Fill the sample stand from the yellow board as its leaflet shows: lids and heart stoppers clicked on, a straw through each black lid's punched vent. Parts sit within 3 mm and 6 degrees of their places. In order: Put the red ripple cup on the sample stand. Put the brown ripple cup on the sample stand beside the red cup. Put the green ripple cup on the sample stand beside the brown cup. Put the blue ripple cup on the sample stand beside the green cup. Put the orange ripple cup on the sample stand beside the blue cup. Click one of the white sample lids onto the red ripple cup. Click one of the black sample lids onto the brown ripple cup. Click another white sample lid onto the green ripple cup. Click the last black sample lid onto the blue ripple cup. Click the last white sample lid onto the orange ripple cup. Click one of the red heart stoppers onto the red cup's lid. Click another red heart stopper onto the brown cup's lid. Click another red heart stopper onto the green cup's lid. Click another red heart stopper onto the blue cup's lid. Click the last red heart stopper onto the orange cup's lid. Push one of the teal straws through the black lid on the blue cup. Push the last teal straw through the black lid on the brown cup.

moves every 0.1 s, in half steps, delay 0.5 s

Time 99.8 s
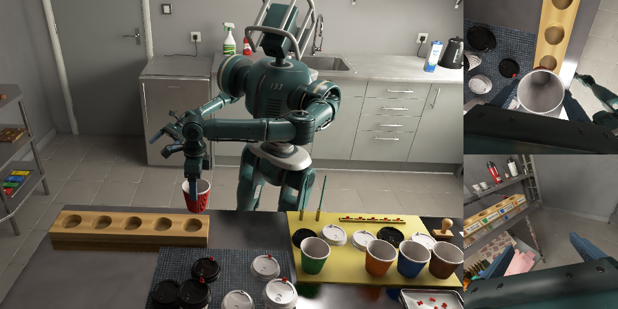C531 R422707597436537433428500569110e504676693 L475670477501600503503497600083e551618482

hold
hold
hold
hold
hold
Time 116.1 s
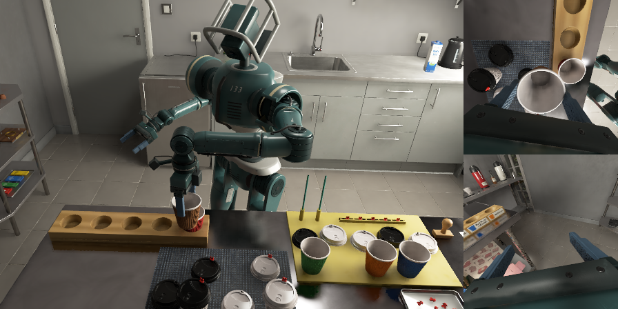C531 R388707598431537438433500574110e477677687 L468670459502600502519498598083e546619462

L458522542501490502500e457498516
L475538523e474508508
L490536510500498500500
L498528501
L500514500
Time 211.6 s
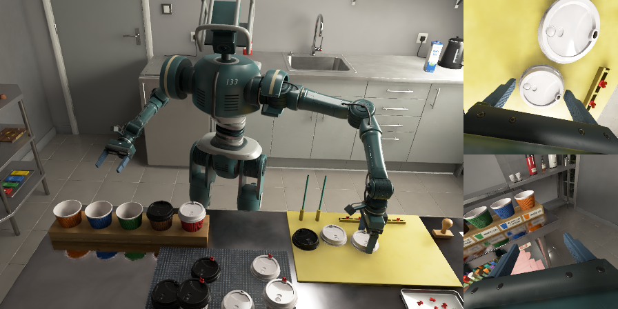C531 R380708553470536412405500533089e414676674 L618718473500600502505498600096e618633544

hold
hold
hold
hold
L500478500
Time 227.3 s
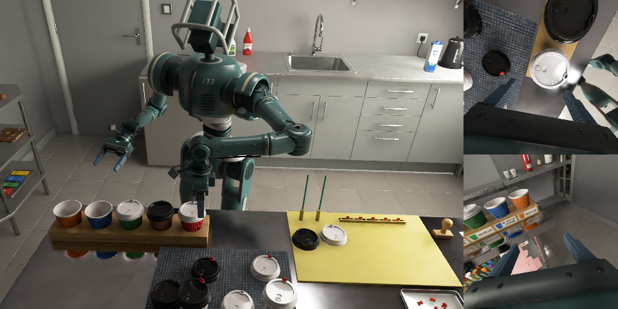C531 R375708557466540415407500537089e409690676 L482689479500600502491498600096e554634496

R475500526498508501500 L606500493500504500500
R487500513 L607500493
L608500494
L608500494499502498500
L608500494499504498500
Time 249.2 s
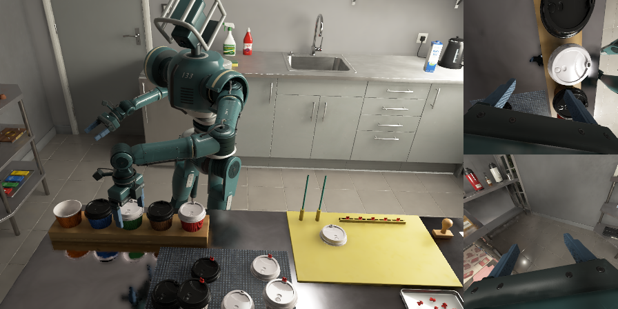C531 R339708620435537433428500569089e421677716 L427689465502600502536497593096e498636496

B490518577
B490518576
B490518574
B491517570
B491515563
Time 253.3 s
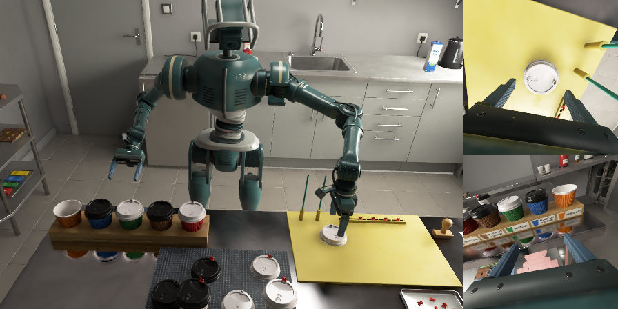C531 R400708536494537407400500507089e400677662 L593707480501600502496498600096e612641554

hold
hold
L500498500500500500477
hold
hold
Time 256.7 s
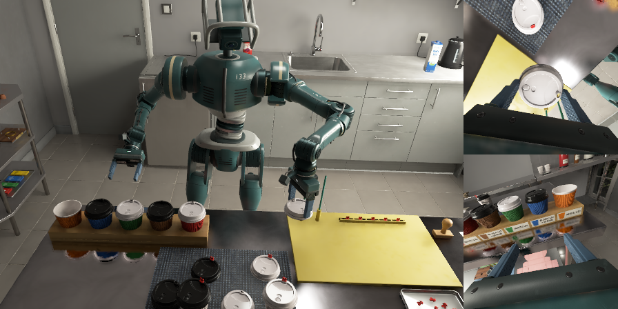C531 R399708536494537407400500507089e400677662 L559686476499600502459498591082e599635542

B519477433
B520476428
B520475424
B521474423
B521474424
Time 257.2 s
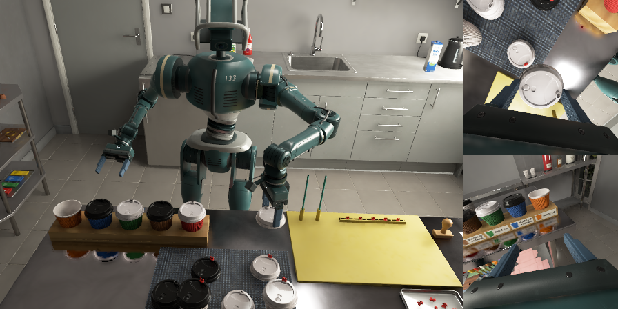C531 R381708546481537409402500521089e399677671 L531686464500600502472498596082e579635524

B520475427
B519476431
B517478437
B515481444
B513485452
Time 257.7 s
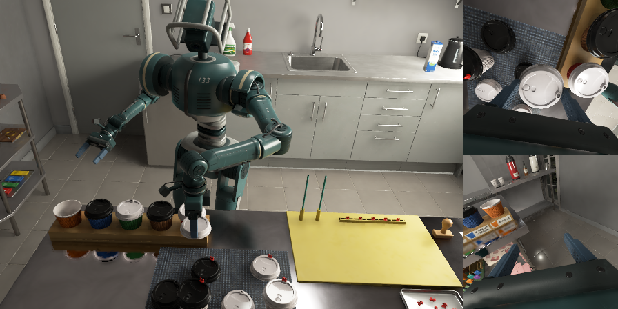C531 R349708572457537418412500547089e401677688 L470686453500600502499498600082e533635497

B511488462
B508492474
B505495485
hold
hold
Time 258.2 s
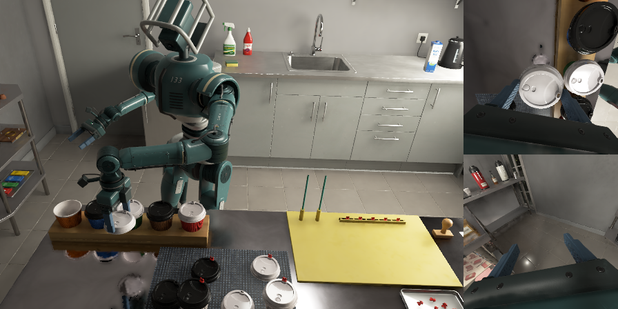C531 R327708604437537431426500568089e406677702 L414686458501600502525498597082e486635484

hold
hold
hold
R510500479502496499500 L485494513500494500500
R518500453503490498500 L465486527500488500500
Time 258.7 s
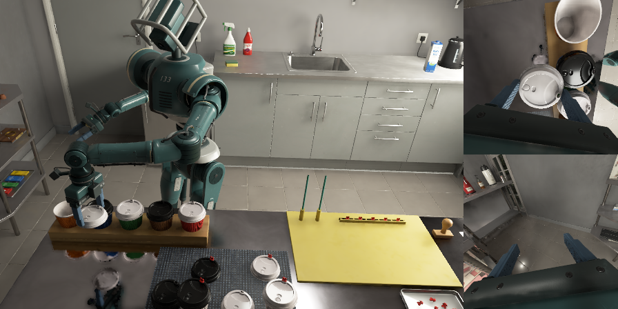C531 R321708616431537437433500574089e409677707 L395686463501600502533498594082e470635482

R527500427505484497500 L445478543500482500500
R535502410507482495500 L432474553500476500500
R540500401507480495500 L426472559500474500500
R542498400507478495500 L427472556500474500500
R543498401504476495500 L435478550500478500500
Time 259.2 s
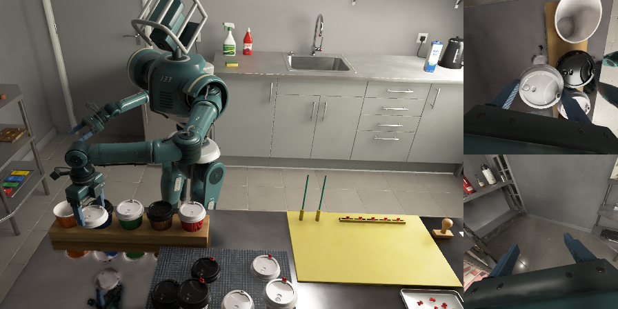C531 R322708614432537437432500573089e409678706 L395686463501600502531498595082e469635482

R543498401504476495500 L447488542500482500500
R542498400502476496500 L463510528501488502500
R542498400500476497500 L479530515501492502500
R542500400500478497500 L492534506
R541500398500478497500 L498526501
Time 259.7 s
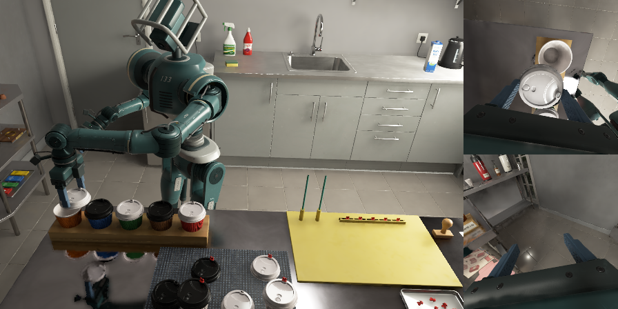C531 R332708590445543428420499560089e396687697 L377679477501600502510498599082e452632487

R541498398499476498500 L502514499
R540498401497476500500 L502504499
R542498402497476500500
R543496401496476501500
R540496401493478500500
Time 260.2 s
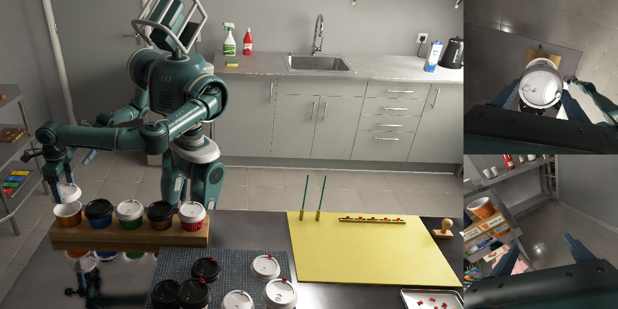C531 R344707562463546419409500542089e383696678 L368682484500600503499497600082e444634491

R540498401493478500500
R540498401493478500500
R539498402493480500500
R531498412493484500500
R520500425493488500500
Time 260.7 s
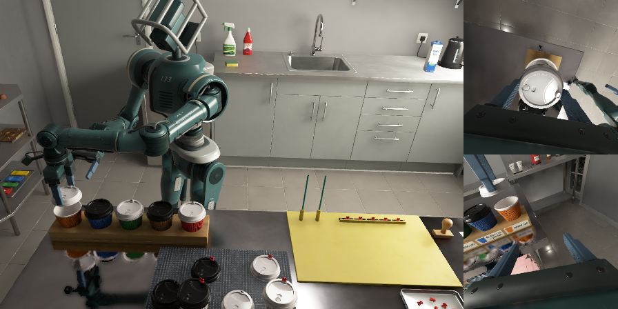C531 R355706535481544412402500521089e375700655 L369684484500600503499497600082e444635491

R509502447
R503504469
R501504487
R498500497500500500500
hold
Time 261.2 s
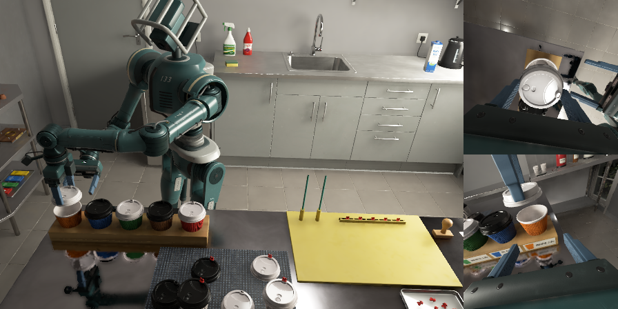C531 R366706508498538408400500502089e371698633 L369684484500600503499497600082e444635491

hold
R500502500
hold
hold
hold
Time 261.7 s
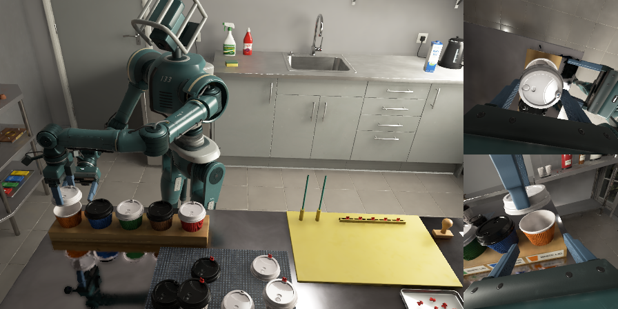C531 R367706500500536407400500500089e371696626 L369684484500600503499497600082e444635491

R501508487 L496510501
R500516473 L494520502
R500522458 L493530500500498500500
R499524450 L492536499
R499516450 L493532500
R500510458 L496526501
R499504471 L500518500
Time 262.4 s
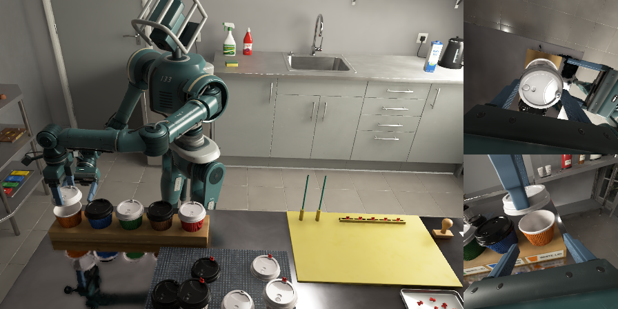C531 R367707499500537407400500500089e371696625 L368685484500600503499497600082e444635491

R500500483 L500510500
R500500493 L500504500
hold
hold
hold
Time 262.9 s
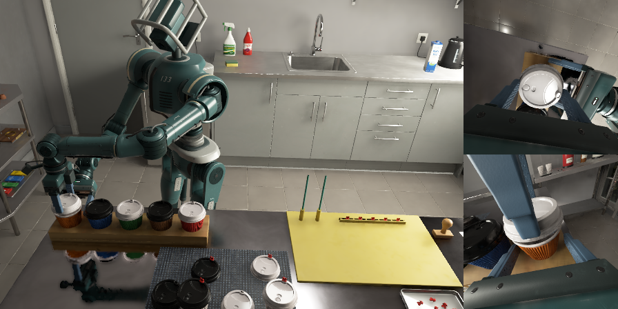C531 R367712487501536407400500499089e372692613 L366693484500600503499497600082e442639493

R500500500 L500504500
R502500499500500500491 L500508500
L500508500
R500500500 L500506500
L500504500
hold
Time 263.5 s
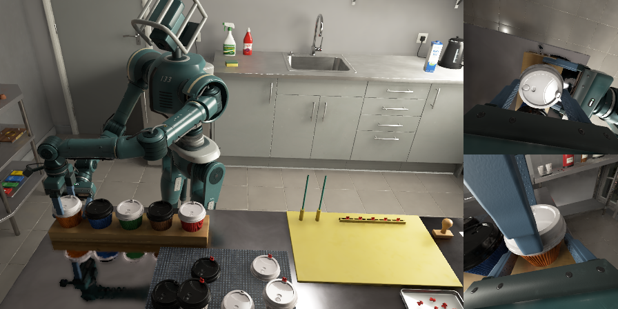C531 R367712484500537407400500500089e373691611 L367694484500600503499497600082e442639493

R500500500500500500486
L500504500
hold
hold
R499500498500500500490
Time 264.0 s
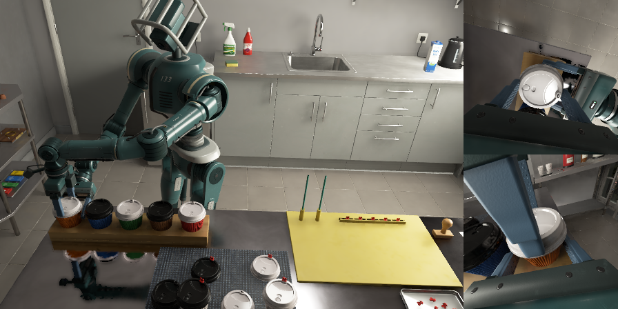C531 R367712484500537407400500500080e373691611 L367696484500600502498498600082e442640493

R499500498500500500490 L500504500
R500500500500500500490
L500506500
L500510500
L500514500
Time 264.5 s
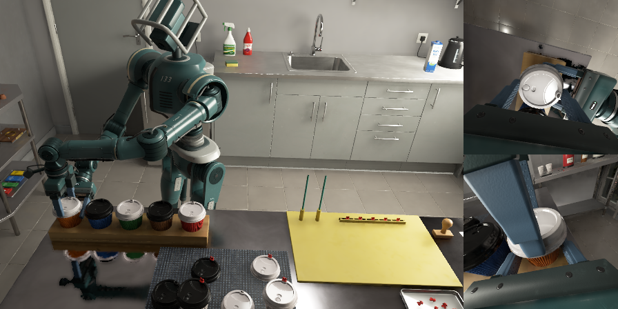C531 R367712484500536407400500499069e373691611 L366696484500600502499498600082e442640493

R500500500500500500492 L500520500
L502526499
L502530499
L500534497
L502538499
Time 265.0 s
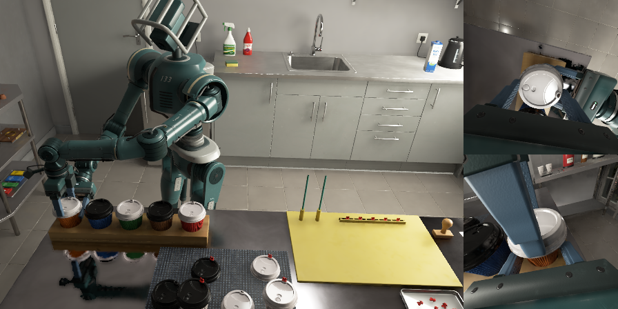C531 R367712484501536407400500499064e373691611 L366696484500600502499498600082e442640493

R499500498500500500500 L502538499
L502538499
hold
R499500498501500502514 L502536499
L502526499
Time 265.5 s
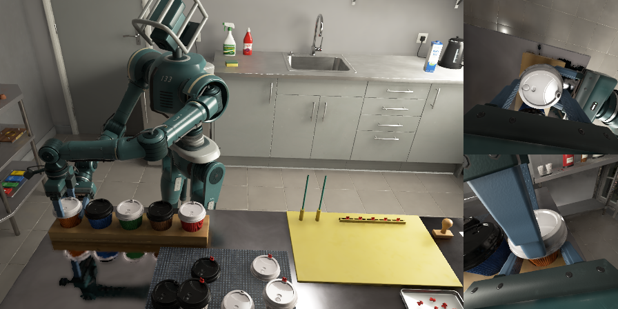C531 R367712484500537407400500500063e373691611 L366697484499600503499497600082e442641493

L502516499
R499504498500500500492 L500506500
R499502498 L500496500
L500492500
R500500500500500500517 L500488500
L500488500
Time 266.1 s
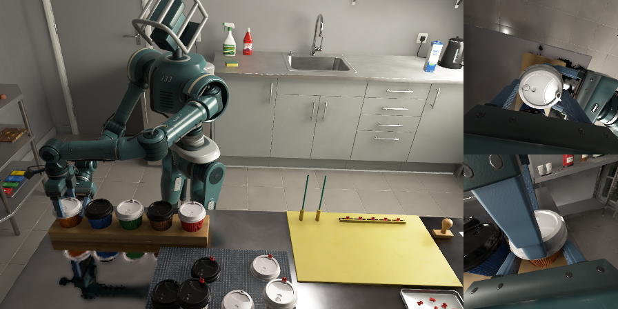C531 R368712484500537407400500500073e373691611 L366697484499600502499498600082e442641493

hold
hold
hold
hold
hold
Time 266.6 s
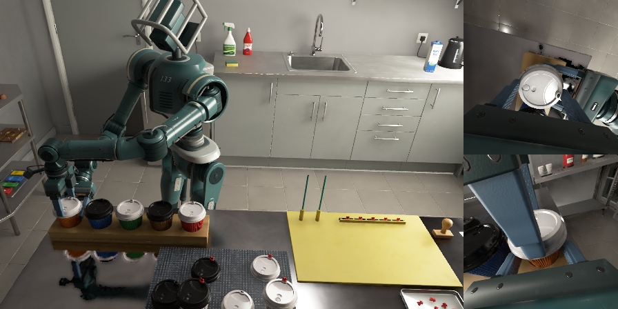C531 R367711484501536407400500499070e373691611 L366696484500600502498498600082e442640493

hold
R500500503
R499498523
R501494546
R502484559
R502474559
R501476546
R501484529
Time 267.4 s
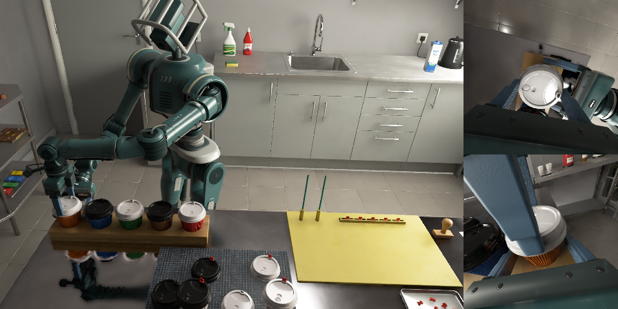C531 R367712484501537407400500499089e373691611 L366695484500600503498497600082e442640493

R501492512
hold
hold
hold
hold
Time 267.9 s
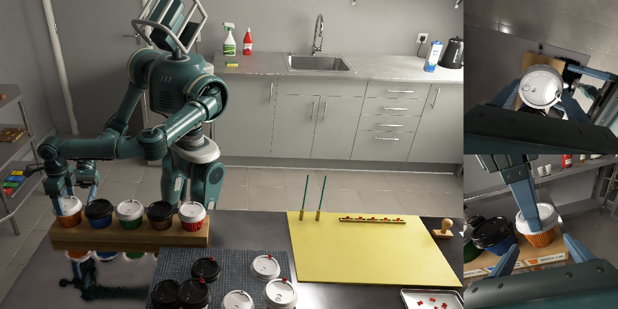C531 R368707498500537407400500500089e371696624 L366695484500600503499497600082e442640493

hold
L500504500
L501508502
L501510502
L500510500500500500514
L500506500500500500512
hold
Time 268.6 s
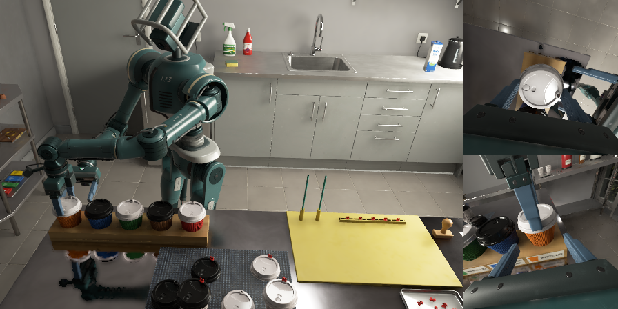C531 R368706500501537407400500500089e371696625 L366695484500600503498497600082e442640493

hold
hold
hold
R499500523 L503480498
R494502551502504499500 L511460495500502500460
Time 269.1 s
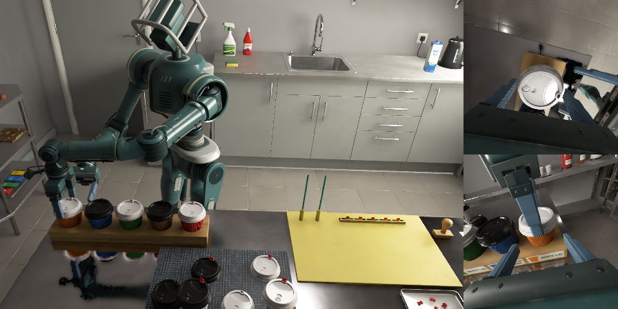C531 R368706500501537407400500500089e371696625 L366697484500600503499497600094e442641493

R482502576504510499500 L531460488500504500460
R471504591507516500500 L553472478500508500460
R463504597507518500500 L575486467500510500460
R460504599506520498500 L588496462500512500460
R459502602506522498500 L593500459502514499460
R457502603506522498500 L595500458502514499464
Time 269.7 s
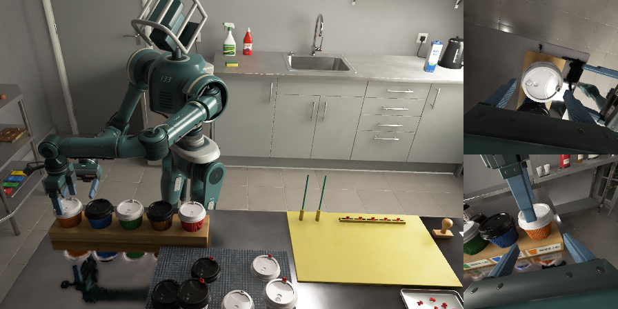C531 R367706507499538407400501502089e371697630 L368692483500600502500498600089e443639492

R456500601504524499500 L593500459499514498500
R458500600504524499500 L593502459499514498500
R458502600503524500500 L593502459502514499500
R456504601501524502500 L593500459502514499500
R456504601501524502500 L592500460500514500500
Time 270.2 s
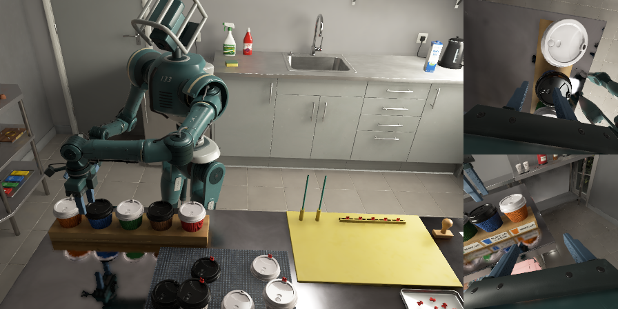C531 R356707535482544412402501520089e374700653 L390689474500600503511497599044e464637484

R458502600501522502500 L590500461500514500500
R457500603500522503500 L582498467500512500500
R457502603497524502500 L568498472500510500500
R457502603495524503500 L547500480500506497500
R456500604496524505500 L528502488500502497500
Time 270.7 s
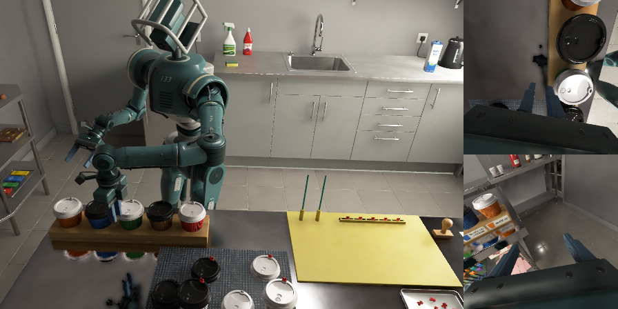C531 R345707562464546419409500541089e381696676 L416689462501600502524498597022e488636482

R454502605496524505500 L513502494
R457502603493522505500
R462502592493520505500
R469502578495518503500
R477502555497514502500
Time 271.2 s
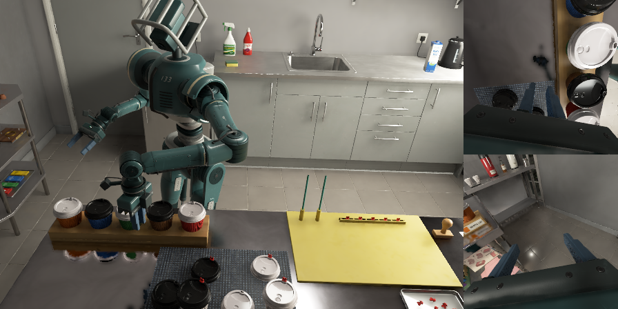C531 R333707590447543427419500559089e392686697 L434689455501600502533498595022e504635485

R485500535498508504500
R491500516
hold
R500500500
hold
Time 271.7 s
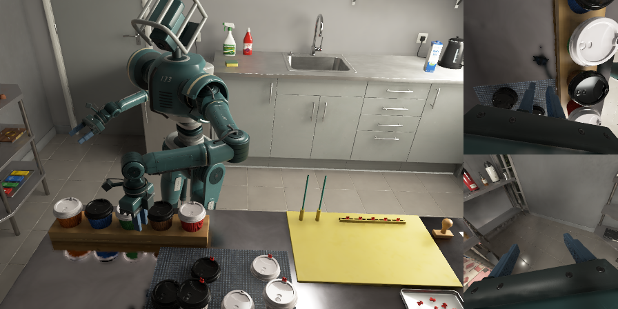C531 R323707614433538436431500572089e407676708 L435689455501600502533497595022e505635485

B500500501
B498503507
B496507517
B493512529
B491516541
B488520552
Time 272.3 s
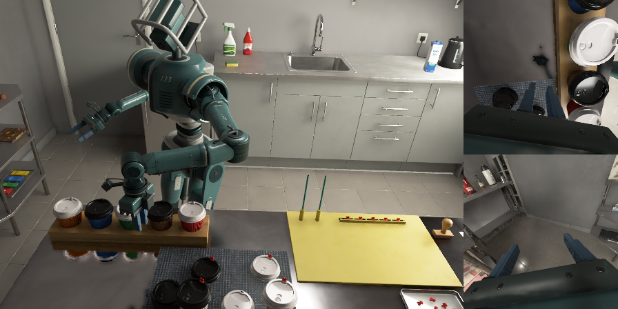C531 R322707618431537437433500574089e410675708 L435689455501600502532497595022e505635485

B486524561
B484527567
L503500501 B483528572
B482529575
B481529576
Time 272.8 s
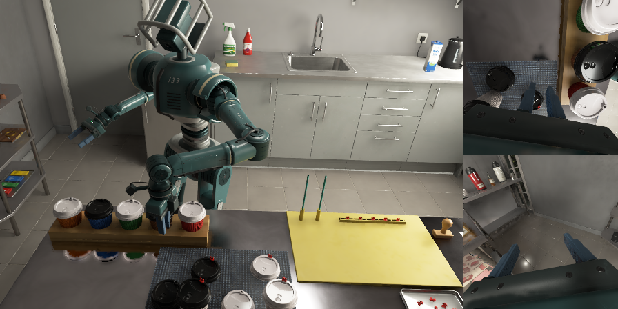C531 R328708602438537430425500566089e407675702 L458689451501600502522498597022e521635488

B482528574
B483527570
L498498500500502500500 B485525565
B486523558
B489519549
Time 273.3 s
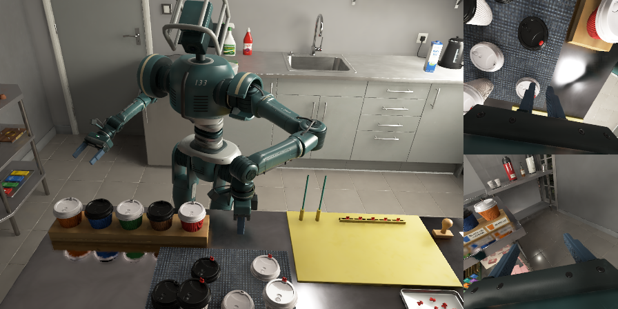C531 R352708564459537417410500544089e401675683 L517689454501600503496498600022e567635506

B491515539
B494511527
B497506515
hold
hold
